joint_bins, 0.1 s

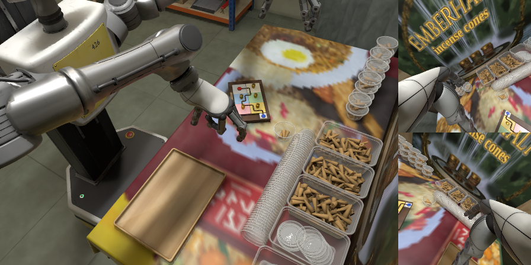R joints 117 54 -91 109 -97 72 -97, 561 -48 183, 1 0 -100, 100 0 1, 104, tips 9 -10 133, 25 112 135, 7 113 135, -11 44 71. L joints 84 63 -37 113 77 -106 62, 625 230 324, 0 0 -100, -100 0 0, 104, tips 9 10 133, 25 -112 135, 7 -113 135, -11 -113 131. Torso joints 467. Camera 772 -470 754, -33 53 -78, 89 45 -8

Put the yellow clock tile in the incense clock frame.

128 130 128 129 128 128 127 255 128 128 128 128 128 128 128 128 128 128 128 128 128 128 128 128 128 128 128 255 128 128 128 128 128 128 128 128 128 128 128 128 128
